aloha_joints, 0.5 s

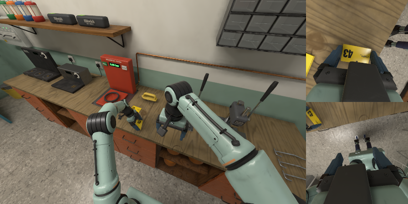R joints -50 21 0 77 -16 94 50, 292 56 313, 0 0 -100, 0 -100 0, 94. L joints 13 32 -15 84 20 58 -113, 448 321 22, 11 -41 -91, -96 -27 0, 89. Torso joints 336. Camera 31 31 746, 66 27 -70, 38 -93 0
[0.234, 0.566, -0.270, 1.472, 0.344, 1.011, -1.967, 0.94, -0.879, 0.372, 0.000, 1.343, -0.282, 1.648, 0.873, 1.00, 0.336]

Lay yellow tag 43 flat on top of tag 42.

[0.188, 0.589, -0.358, 1.326, 0.423, 0.948, -1.541, 0.80, -0.878, 0.372, 0.000, 1.343, -0.282, 1.648, 0.873, 1.00, 0.336]
